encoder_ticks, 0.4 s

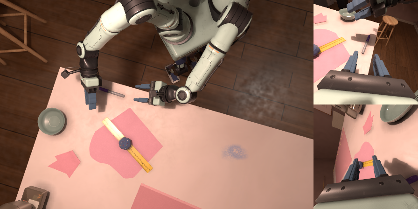R joints 116 -2 20 125 94 54 104, 117 -618 1026, 71 -47 -52, -66 -19 -73, 40. L joints -60 63 -6 73 61 53 73, 169 -425 1002, -49 -69 -54, -81 59 -1, 45. Torso joints 340. Camera 340 -429 2025, -9 5 -99, 48 88 0
3370,2024,2277,3471,3120,2667,3229,40,1362,2768,1978,2883,2738,2647,2875,45,340

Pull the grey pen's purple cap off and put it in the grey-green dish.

3355,1991,2222,3499,3144,2625,3385,40,1308,2920,1959,2630,2669,2736,2998,45,340
